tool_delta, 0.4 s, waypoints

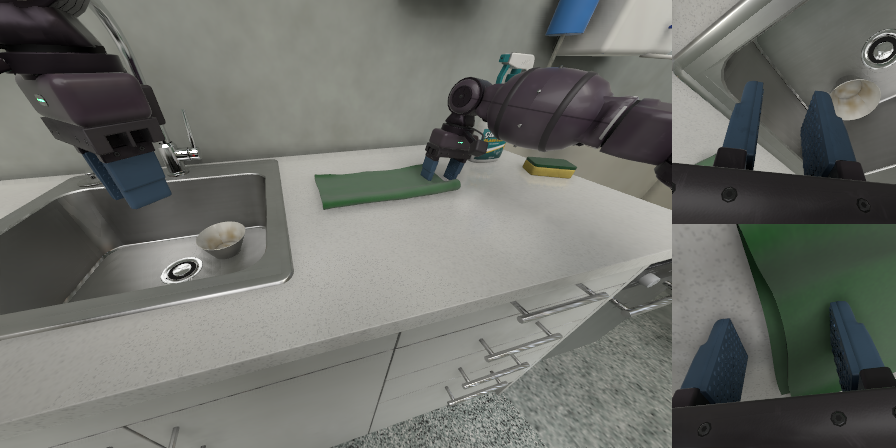R 265 232 543, -13 99 -3, -97 -14 -22, 60. L -217 110 222, 0 100 0, -87 0 50, 30. Camera 1159, 0 58 81, 100 0 0

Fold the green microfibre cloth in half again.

R500499507499500500501 L499500501500500500500
